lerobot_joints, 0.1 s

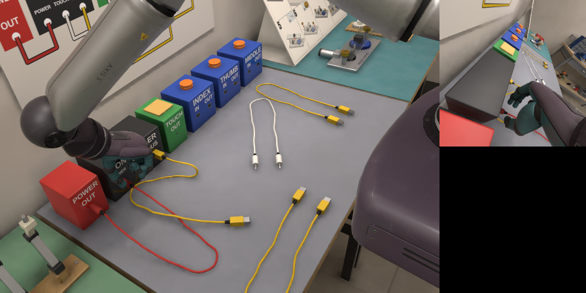R joints -12 73 32 68 116 -79 -26, 575 179 868, 4 3 -100, -1 -100 -3, 25, tips 15 27 124, 23 67 125, 6 67 125, -10 40 66, -21 39 60. Torso joints 789. Base. Camera 43 451 1394, 55 -54 -64, -75 -66 -8
{"j1.pos": -12.4, "j2.pos": 73.4, "j3.pos": 32.3, "j4.pos": 68.0, "j5.pos": 115.6, "j6.pos": -79.2, "j7.pos": -25.6, "grip.pos": 26, "thumb_x.pos": 15.1, "thumb_y.pos": 27.1, "thumb_z.pos": 124.2, "index_x.pos": 23.4, "index_y.pos": 66.8, "index_z.pos": 125.3, "middle_x.pos": 6.3, "middle_y.pos": 67.2, "middle_z.pos": 125.3, "ring_x.pos": -9.8, "ring_y.pos": 40.0, "ring_z.pos": 66.0, "little_x.pos": -21.4, "little_y.pos": 39.1, "little_z.pos": 59.9, "t1.pos": 789.2, "forward.pos": 0.0, "left.pos": 0.0, "turn_left.pos": 0.0}

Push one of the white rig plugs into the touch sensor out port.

{"j1.pos": -10.1, "j2.pos": 64.7, "j3.pos": 32.1, "j4.pos": 84.1, "j5.pos": 110.7, "j6.pos": -73.2, "j7.pos": -21.0, "grip.pos": 26, "thumb_x.pos": 15.0, "thumb_y.pos": 27.2, "thumb_z.pos": 124.2, "index_x.pos": 23.3, "index_y.pos": 66.7, "index_z.pos": 125.3, "middle_x.pos": 5.9, "middle_y.pos": 67.9, "middle_z.pos": 125.1, "ring_x.pos": -9.9, "ring_y.pos": 40.0, "ring_z.pos": 65.8, "little_x.pos": -21.2, "little_y.pos": 39.2, "little_z.pos": 60.0, "t1.pos": 789.2, "forward.pos": 0.2, "left.pos": 0.0, "turn_left.pos": 0.0}
